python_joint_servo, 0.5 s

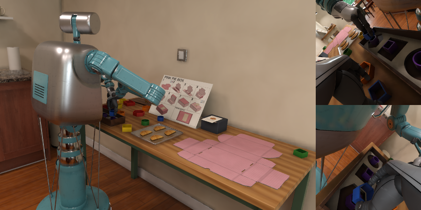R joints 57 49 -82 139 56 -57 -3, 262 -65 70, 0 0 -100, 0 100 0, 21, tips 15 21 124, 15 71 125, 7 44 63. L joints 37 34 -43 111 73 -81 -48, 377 100 47, 0 0 -100, 15 99 0, 35, tips 15 -13 125, 15 -81 126, 6 -44 74. Torso joints 287. Base. Camera -640 -1313 562, 70 66 -28, 70 -72 4
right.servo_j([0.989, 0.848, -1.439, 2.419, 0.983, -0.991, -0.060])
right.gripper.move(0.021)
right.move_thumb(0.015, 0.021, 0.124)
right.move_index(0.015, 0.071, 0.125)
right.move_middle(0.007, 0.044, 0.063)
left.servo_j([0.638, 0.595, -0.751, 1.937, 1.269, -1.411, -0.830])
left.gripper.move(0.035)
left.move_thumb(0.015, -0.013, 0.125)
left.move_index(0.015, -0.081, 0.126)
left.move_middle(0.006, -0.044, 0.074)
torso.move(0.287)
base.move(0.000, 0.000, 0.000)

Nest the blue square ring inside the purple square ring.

right.servo_j([0.985, 0.845, -1.444, 2.412, 0.979, -0.991, -0.068])
right.gripper.move(0.006)
right.move_thumb(0.015, 0.034, 0.121)
right.move_index(0.016, 0.058, 0.122)
right.move_middle(0.007, 0.045, 0.062)
left.servo_j([0.635, 0.595, -0.753, 1.933, 1.267, -1.408, -0.834])
left.move_thumb(0.015, -0.012, 0.125)
